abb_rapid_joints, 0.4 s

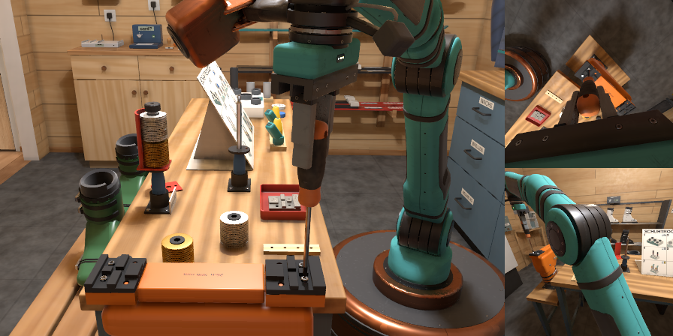R joints 11 26 48 -2 106 91, 864 -165 1119, -2 -2 -100, 97 -23 -1, 31. Camera 1338 -55 1292, -87 -33 -37, -36 93 1
MoveAbsJ [11.2,26.1,47.9,-1.6,106.3,91.4], vmax, fine, tool0;
g_MoveTo 31.3;

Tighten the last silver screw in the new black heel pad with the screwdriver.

MoveAbsJ [11.3,25.4,49.0,-1.3,104.3,34.2], vmax, fine, tool0;
g_MoveTo 21.5;
